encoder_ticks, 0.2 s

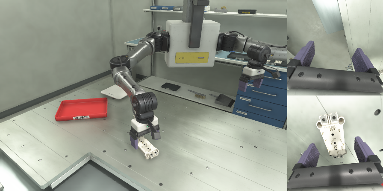R joints 79 35 -83 60 82 -86 -7, 665 -313 48, -1 0 -100, 54 -84 -1, 88. L joints 83 55 -77 129 91 -98 98, 402 223 158, 0 0 -100, 41 -91 0, 94. Torso joints 379. Base. Camera 1302 -332 576, -89 2 -46, 2 100 0
2945,2445,1103,2733,2982,1066,1964,88,2991,2672,1173,3510,3087,933,3158,94,379,0,0,2048

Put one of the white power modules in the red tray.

2940,2445,1103,2732,2980,1070,1963,80,2991,2672,1173,3510,3087,933,3158,94,379,0,0,2048
